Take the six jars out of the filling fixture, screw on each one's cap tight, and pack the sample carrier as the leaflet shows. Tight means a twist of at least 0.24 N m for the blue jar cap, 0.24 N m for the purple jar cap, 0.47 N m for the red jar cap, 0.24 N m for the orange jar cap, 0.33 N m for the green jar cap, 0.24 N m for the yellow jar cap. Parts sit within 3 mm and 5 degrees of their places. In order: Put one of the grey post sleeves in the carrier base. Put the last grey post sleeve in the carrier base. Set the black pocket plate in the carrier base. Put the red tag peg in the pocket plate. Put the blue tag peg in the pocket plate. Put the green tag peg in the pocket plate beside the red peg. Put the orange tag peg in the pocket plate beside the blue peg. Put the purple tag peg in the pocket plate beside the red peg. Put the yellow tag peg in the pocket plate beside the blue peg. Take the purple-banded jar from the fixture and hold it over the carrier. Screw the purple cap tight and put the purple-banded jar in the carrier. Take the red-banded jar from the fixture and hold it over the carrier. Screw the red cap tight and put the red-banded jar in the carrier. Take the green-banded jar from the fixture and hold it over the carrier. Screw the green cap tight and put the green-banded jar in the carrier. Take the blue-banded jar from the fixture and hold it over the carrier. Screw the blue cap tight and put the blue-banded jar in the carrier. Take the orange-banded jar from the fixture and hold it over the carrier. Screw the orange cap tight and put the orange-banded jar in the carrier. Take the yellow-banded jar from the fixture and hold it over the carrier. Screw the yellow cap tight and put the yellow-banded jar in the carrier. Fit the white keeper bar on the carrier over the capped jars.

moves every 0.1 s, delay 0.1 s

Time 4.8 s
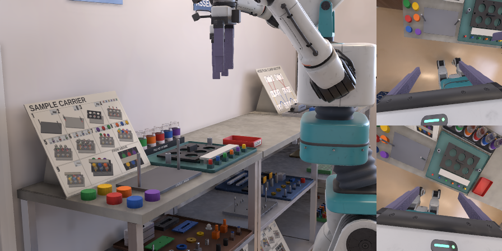C510 R527532677500600500527500596128e584478723 L524522606500600500527500596128e543468535

hold
B500500502
B501500508
B502500517
B503500525
R499500499 B503500533
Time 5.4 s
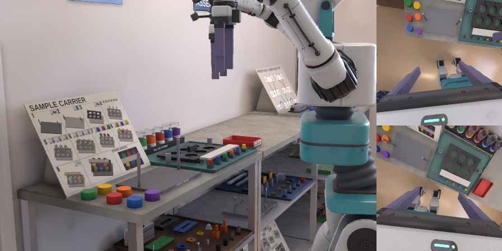C510 R525532674500600500525500597128e581478723 L524522604500600500525500597128e545468533

L500500499 B504500541
R500500499 B505500548
B506500555
B506501561
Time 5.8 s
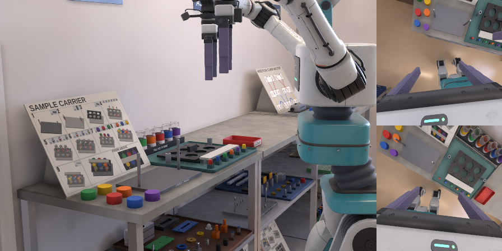C510 R515532661500600500511500599128e561478716 L525522592500600500511500599128e557468523

B506501566
B507501571
B508500575
B508500578
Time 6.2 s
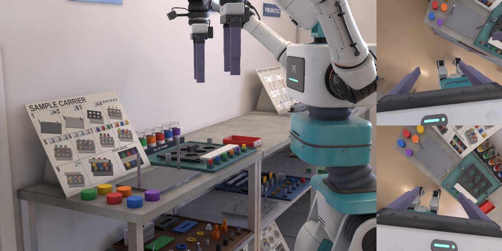C510 R505532639500600500490500600128e538478702 L528522573500600500490500600128e574468512

R500500499 B508500580
L501500499 B508501582
B508501582
B508501582
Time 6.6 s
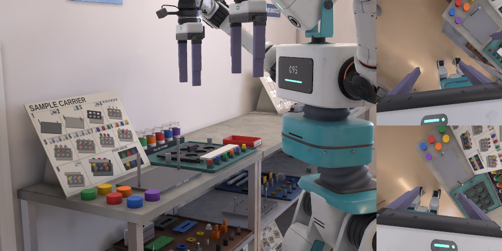C510 R499532615500600500469500595128e520478686 L536522556500600500469500595128e591469507

B508501581
B508500579
R500500500 B508500576
B508500573
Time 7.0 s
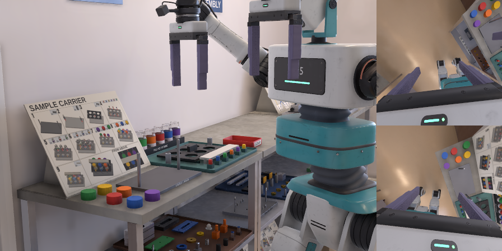C510 R499532587500600500447500585128e502478660 L549522538500600501447499585128e615469504

B507501568
B506501563
B505500557
R500500501 B505500551
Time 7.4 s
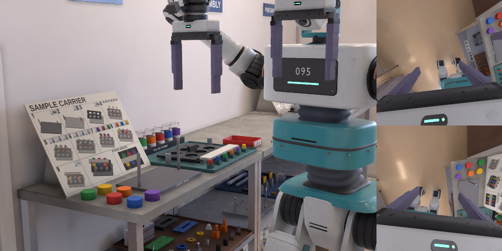C510 R504532563500600500431500572128e492478636 L564522526500600500431499572128e635469506

R499500501 L499500501 B505500544
B504500536
B503500528
R500500501 B502500520
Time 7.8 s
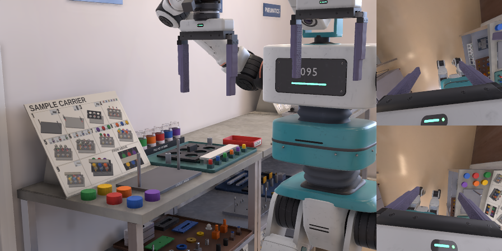C510 R511532547500600500421500561128e488478617 L575522520500600500421499561128e649469511

L499499501 B501500512
R499500501 B502500504
B511500500
B523500499
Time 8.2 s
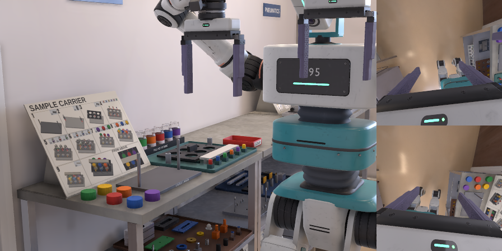C510 R512532544500600500419500559128e486478613 L577522519500600500419500559128e650468511

B528500500
B521500500
B508500499
B501500493
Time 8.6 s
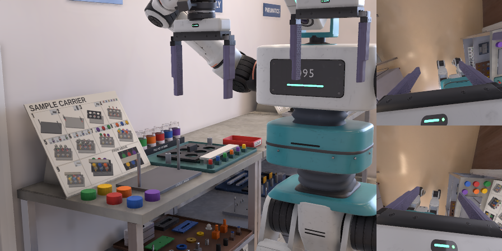C510 R506533536500600500419500559128e482478606 L571522510500600501419500559128e645468504

B500500485
B501500477
B503500469
R500500501 B504500460
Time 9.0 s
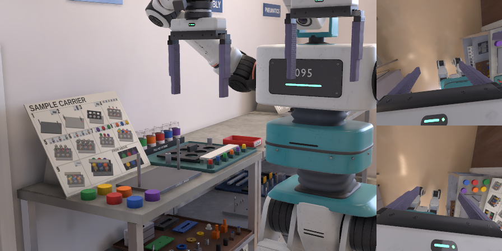C510 R502533541500600500422500563128e482478613 L566522512500600500422500563128e638468500

L499500501 B505500453
R499500501 B506500446
B507500440
B507500435
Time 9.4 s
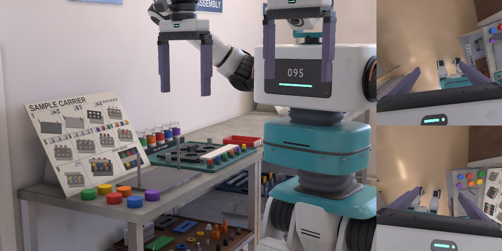C510 R495532552500600500431500572128e483478625 L554522515500600500431500572128e625468495

B508499430
B508499426
B508499422
B508500420
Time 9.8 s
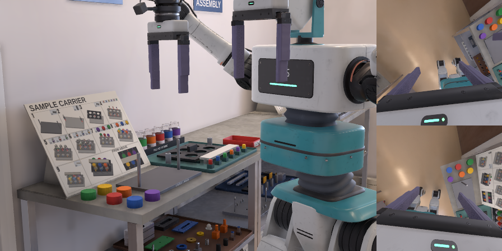C510 R483532575500600500450500587128e490478652 L532522525500600500450500587128e592468488

B509500418
B509499418
B509499418
R500500501 B508499419
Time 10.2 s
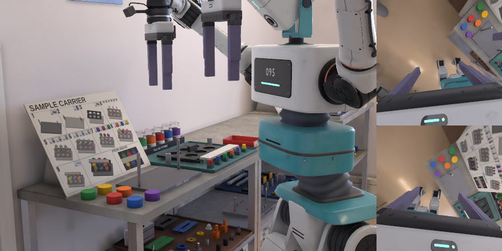C510 R478532601500600500473500596128e504478673 L512522540500600500473500596128e562468489

B508499420
B508499423
B508500427
B507500432
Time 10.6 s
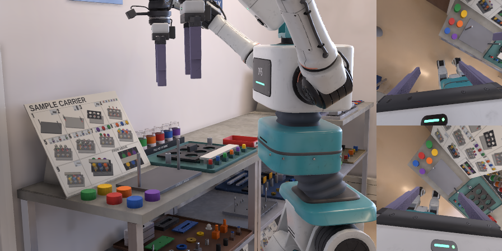C510 R479532627500600500497500600128e521478690 L498522559500600500497500600128e534468498

B507500437
B506500442
B505500448
B505499455
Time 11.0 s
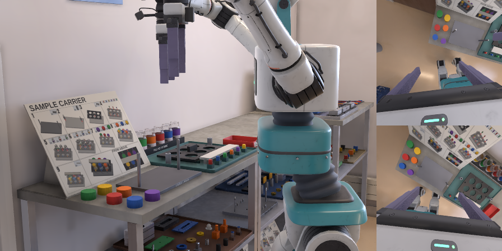C510 R483532644500600500513500599128e533478698 L491522574500600500513500599128e519468506

R500500499 B504500463
B503500471
L500500499 B502500479
B502500487
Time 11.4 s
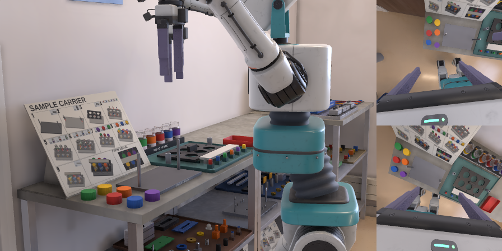C510 R488532656500600500526500597128e545478704 L487522586500600500526500597128e506468515

R500500499 L500500499
R499500499
hold
hold
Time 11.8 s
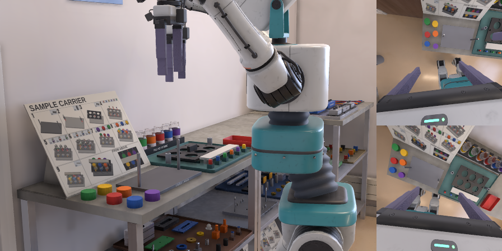C510 R488532657500600500527500596128e545478704 L486522587500600500527500596128e505468515

hold
hold
hold
hold
R500501498499501500500
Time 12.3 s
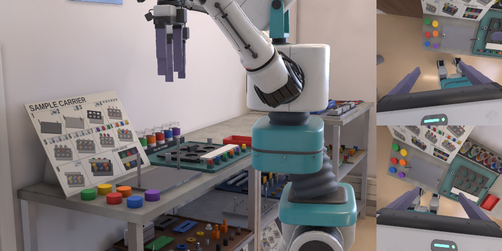C510 R488532657500600500527500596128e545478704 L486522587500600500527500596128e505468515

R500501494496503500500
R500502489494506500500
R501502486492508499500e503501503
R501502482489511499500e504501504
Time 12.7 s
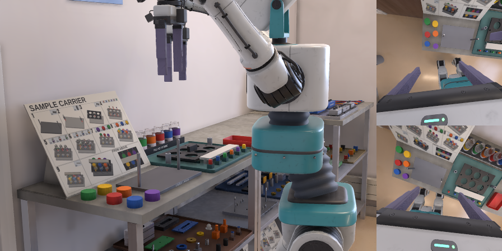C510 R488533654500600494533506594128e545479705 L486522587500600500527500596128e505468515

R500500478486514498500e504503506
R500498474484516497500e504504506
R499496470481518495500e504504507
R498492468479521494500e505505509
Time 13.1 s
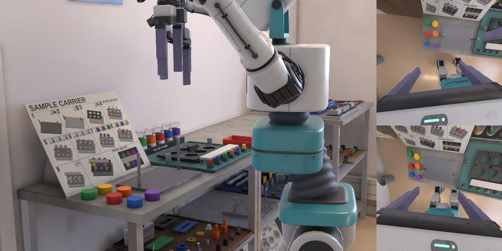C510 R488533641500595469557526578128e547480708 L486522587500600500527500596128e505469515

R496488467477524491500e506506509
R495483466475527488500e506508510
R491477467473529486500e507508511
R487471469471531483500e508508511
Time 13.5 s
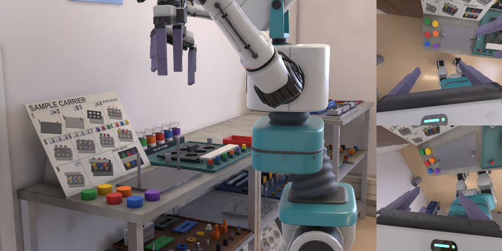C510 R486527629497581441583535544128e549482710 L486522587500600500527500596128e505469515

R483465474469532478500e508509511
R477460481466534474500e509510512
R471457490464535471500e511511513
R465456500461535469500e511512513
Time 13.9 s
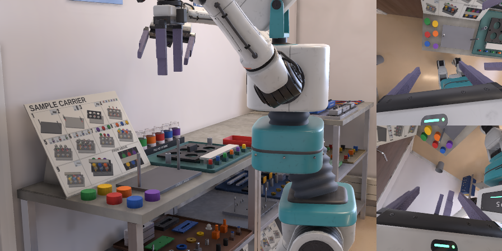C510 R476509618480544413598502478128e554486716 L486522587500600500527500596128e505469515

R460457511460533470500e511513513
R459464520462530474500e511512512
R462473525468527482500e510513512
R469482526474525490500e509515511
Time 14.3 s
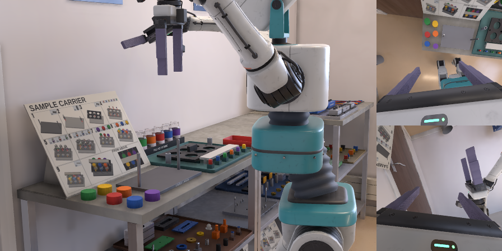C510 R459493625449508415570447453128e558491721 L486522587500600500527500596128e505468515

R477487524478523491500e509516511
R482491521476521485500e505515509
R485496516471518476500e500511505
R485508511467516466500e494508501
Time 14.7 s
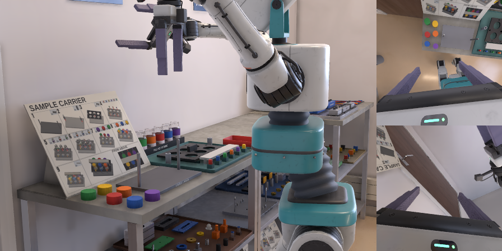C510 R451489634427496432544421457128e561496724 L486522587500600500527500596128e505468515

R483518508463516459500e488504497
R483531509462518454500
R486538515462522454500
R492541524464526456500
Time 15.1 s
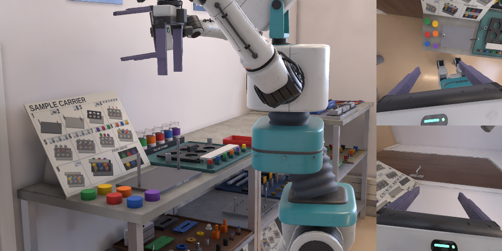C510 R444501639413519454471405515128e555497723 L486522587500600500527500596128e505469515

R500541530467528460500
R507539532471529463500
R514538531473530465500e496499498
R522536528475531467500e496499498
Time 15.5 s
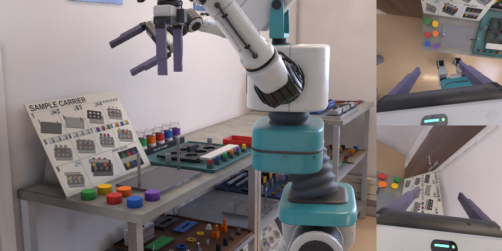C510 R446518652419553475447452570128e553497722 L486522587500600500527500596128e505468515

R528534524478531469500e496499498
R533529521482530470500e496498497
R537526517485529472500e496498497
R539521514487528474500e497497497
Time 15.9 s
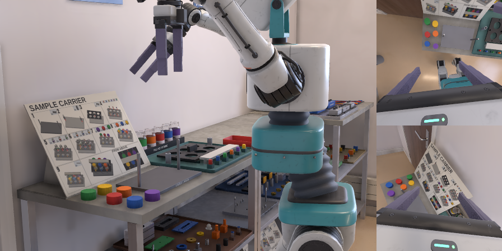C510 R458530661437577486469492595128e552497721 L486522587500600500527500596128e505468515

R540517513490527476500e497497497
R540512511492524477500e497498497
R538508509494522479500e497499498
R536505508497520481500e497498498
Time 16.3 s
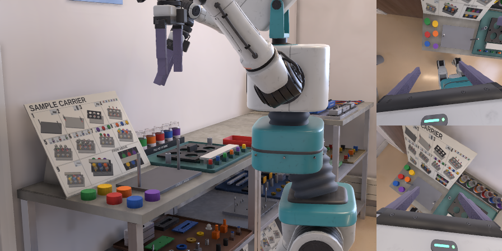C510 R476537666464593493509511599128e552496721 L486522587500600500527500596128e505469515

R534503507499518483500e497498498
R531501507500516485500e498498498
R527500506500514487500e499499499
R523498506500511489500e498500499
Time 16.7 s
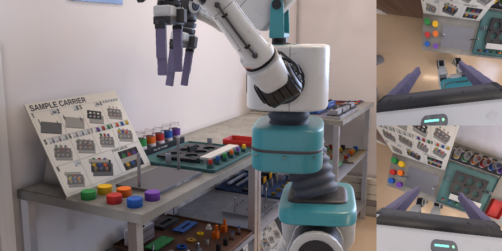C510 R492538669488599498539507592128e551495720 L486522587500600500527500596128e505468515

R519498505501509491500e498500499
R515498503501507493500e498500499
R511498502501505495500
R507499502501503497500
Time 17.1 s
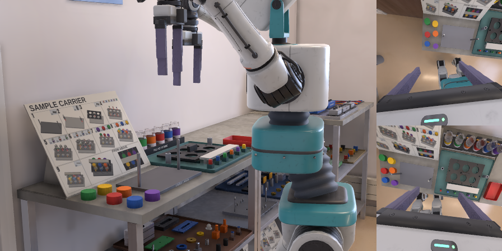C510 R498537670498600499549502587128e550496720 L486522587500600500527500596128e505468515

hold
R500500500500500499500
hold
hold
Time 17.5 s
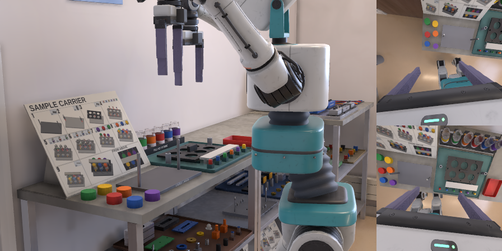C510 R499537671500600500551500586128e550495719 L486522587500600500527500596128e505468515

R500502500500500500460 L499501499500500500460
R496511502500500500460e502502502 L492508495500500500460
R492522505500500500460e504502503 L483516490500500500460
R487533508500500500460e501508504 L473524484500500500460
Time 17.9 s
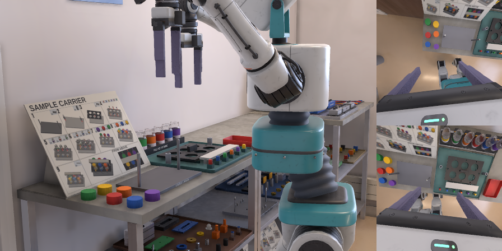C510 R498542672500600500551500586096e551496720 L483525585500600500527500596104e504471513

R484540509500500500460e497515505 L467530480500500500460
R483544510500500500462e496519506 L465533479500500500466
R483545510e495519505 L465532479
R483545510500500501500e495518504 L465532479
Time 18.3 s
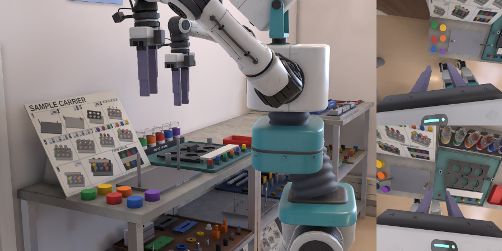C510 R491558675501600500551500586040e549501721 L470537577501600501527499596052e500477509

R483545510e494520503 L465532478
R483545511e493522502 L465532478
R483545510e491522500 L465532479
R485542509 L465532479
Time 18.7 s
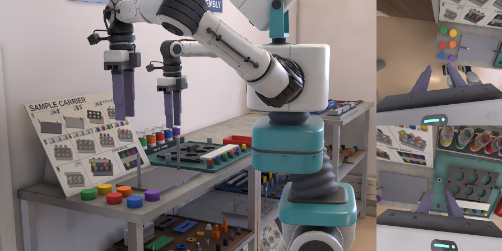C510 R484578680501600500551500586040e546510723 L455551567501600501527499596052e496485504

R488538507 L467530480
R493531504 L474524484
R497524502 L482516489
R499513501 L491508495
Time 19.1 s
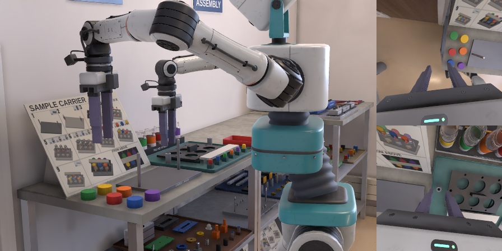C510 R479594682500600500551500586040e543519722 L441564559501600500527499596052e491493503

hold
R500500500 L500500500
hold
hold
R500506499
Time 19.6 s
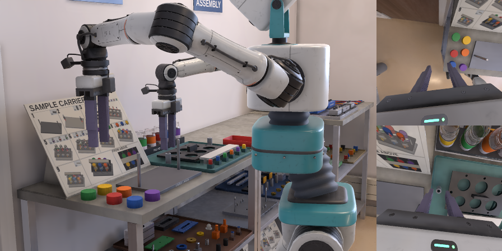C510 R479595683500600500551500586040e543519722 L441564559500600500527500596052e491494503

R500513498
R500516498
R500516500
R500515500
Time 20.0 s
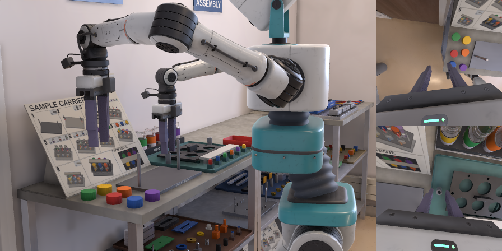C510 R479601682500600500551500586040e542522722 L441564559500600500527500596052e491494503

R501514500e498503499
R500508500
hold
hold
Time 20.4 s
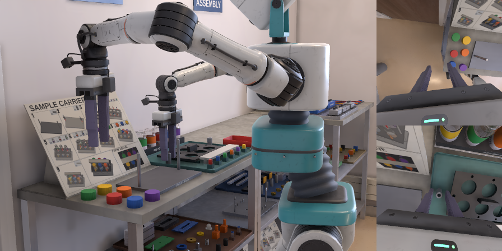C510 R479605682500600500551500586040e542523722 L441564559500600500527500596052e491493503

hold
R500500500500500500461
hold
hold
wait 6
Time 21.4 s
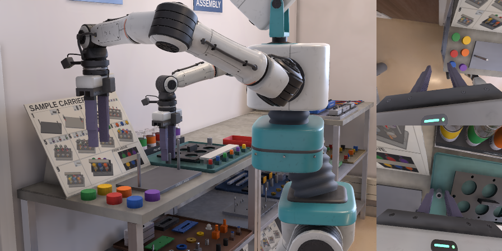C510 R479605682500600500551500586025e542523722 L441564559500600500527500596052e491493503

hold
R500498500
R500486498
R499474494
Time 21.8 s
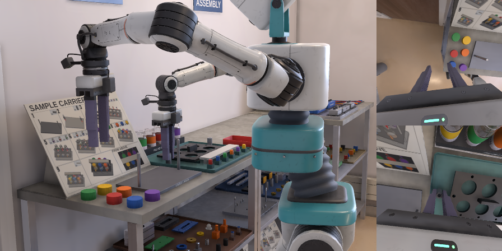C510 R480605682500600500551500586019e542523722 L441564559500600500527500596052e491493503

R495472480
R491476465
R489480457e474486478
R488483455
